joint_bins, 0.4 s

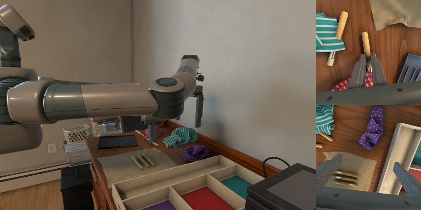R joints 91 34 -71 78 -93 110 -137, 700 -260 202, 0 0 -100, 0 -100 0, 128. L joints 85 13 -90 77 86 -87 -24, 674 11 16, 0 0 -100, -100 -4 0, 13. Torso joints 578. Base. Camera 158 -876 423, 52 84 -18, 85 -52 2

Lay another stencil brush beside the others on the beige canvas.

128 128 128 128 128 128 128 255 128 123 128 128 127 128 131 18 128 128 128 128
